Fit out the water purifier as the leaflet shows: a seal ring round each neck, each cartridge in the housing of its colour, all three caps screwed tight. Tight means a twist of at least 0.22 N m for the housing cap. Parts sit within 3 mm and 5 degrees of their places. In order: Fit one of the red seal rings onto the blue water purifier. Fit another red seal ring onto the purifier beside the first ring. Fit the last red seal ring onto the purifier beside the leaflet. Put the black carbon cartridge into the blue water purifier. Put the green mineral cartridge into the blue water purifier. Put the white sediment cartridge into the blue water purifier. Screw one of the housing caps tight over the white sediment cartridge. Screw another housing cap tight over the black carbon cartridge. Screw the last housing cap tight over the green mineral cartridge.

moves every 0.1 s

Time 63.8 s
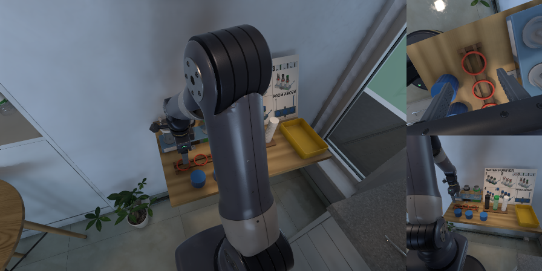C549 R481656361500600499472501596074e507535310 E483550

R499530498
R500522498
R500515499
R500508500
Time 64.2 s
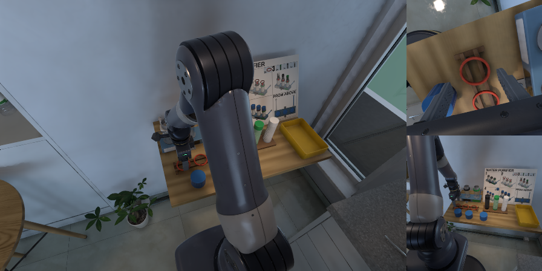C549 R480667360500600499472500596074e503540316 E483550

hold
hold
hold
R501508500
R500518500
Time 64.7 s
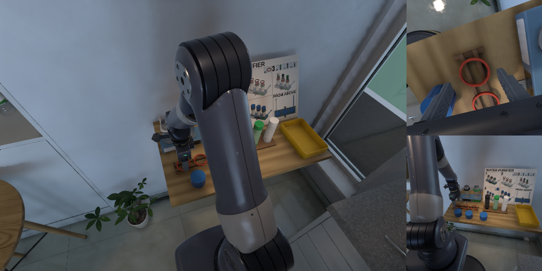C549 R480668360500600500472500596074e503541318 E483550

R500520501501499500500
R500517501
R501510500500500500500
hold
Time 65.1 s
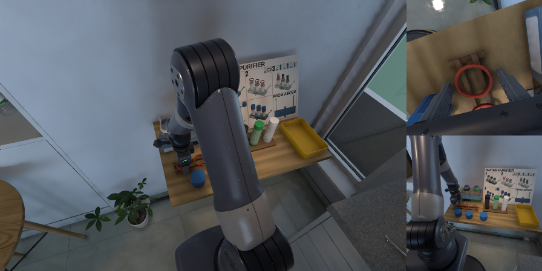C549 R480676360500600500471500596074e500545322 E483550

R501499499
hold
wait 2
R501500500500500500496
hold
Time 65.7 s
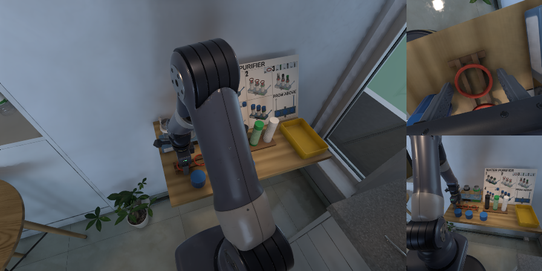C549 R480676361500600500472500596073e500545322 E483550

hold
R501499499500500500496
hold
R500499499500500500496
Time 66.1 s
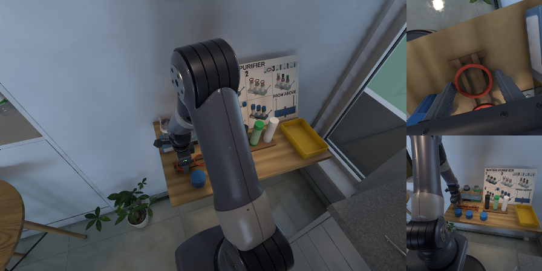C549 R480676361500600500472500596066e500545322 E483550

hold
R501499500500500500496
hold
R501500500500500500496
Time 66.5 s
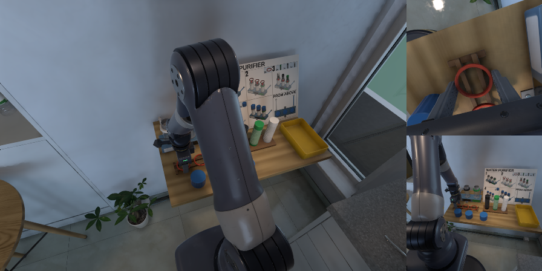C549 R480676361500600500472500596058e500545322 E483550

hold
hold
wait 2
R500493500
R500484500
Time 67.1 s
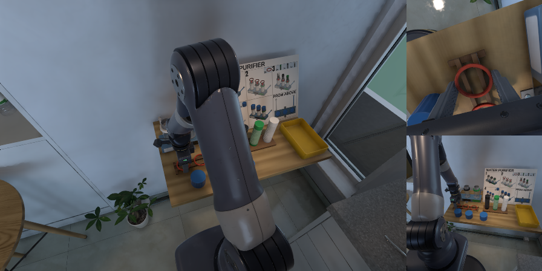C549 R480676361500600500472501596057e500544322 E483550

R500475500
R501468500
R501462500
R501459500500500501500
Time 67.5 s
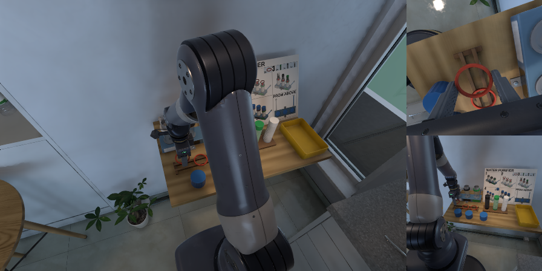C549 R480662361500600500472500596057e505537313 E483550

R500459500
R499459501
R497459505
R495462510
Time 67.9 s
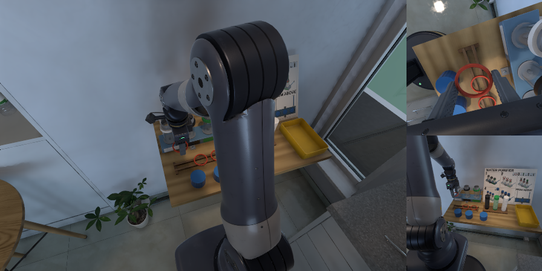C549 R479644362499600500472500596057e510532304 E483550

R490468519
R486475527
R483486532
R481494535
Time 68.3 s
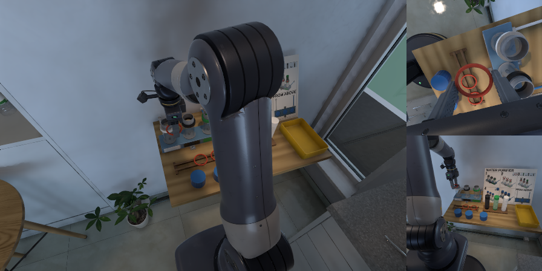C549 R473632373499600500472500596057e508534307 E483550

R481500536
R482504534
R486510526
R490515517
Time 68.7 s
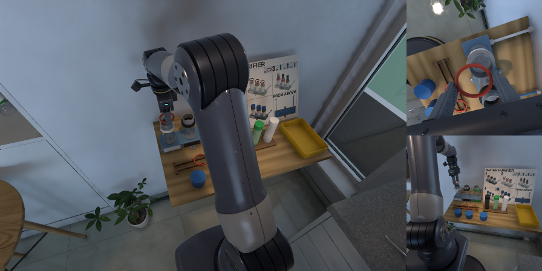C549 R465635387500600499472500596057e502542319 E483550

R496515508
R500513502
R501507500
hold
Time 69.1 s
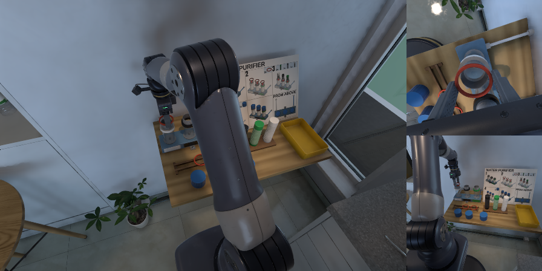C549 R464640390499600500472500596057e500545322 E483550

hold
hold
R501502499
R501504499501501500500
R500505500
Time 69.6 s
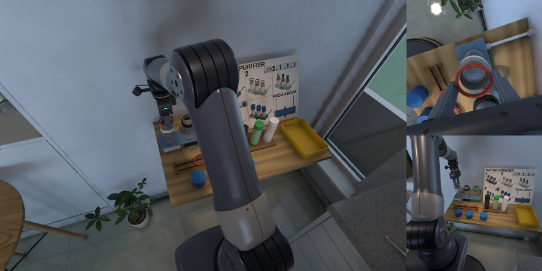C549 R464641390499600500472499596057e500545322 E483550

R500504499
hold
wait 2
R501499500
hold
